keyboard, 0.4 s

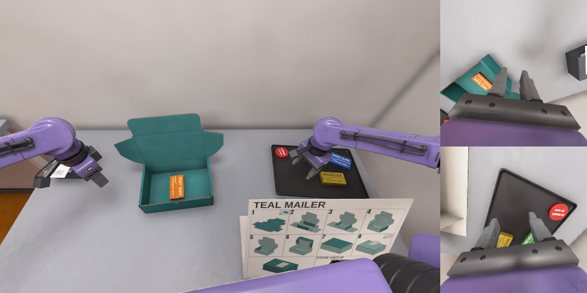R 312 630 374, -1 100 0, -49 -1 87, 63. L -378 543 284, 0 100 0, -79 0 61, 30. Base. Head -9 53. Camera 740, 0 80 60, 100 0 0

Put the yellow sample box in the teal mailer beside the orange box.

R> d108 f8 w5 e23
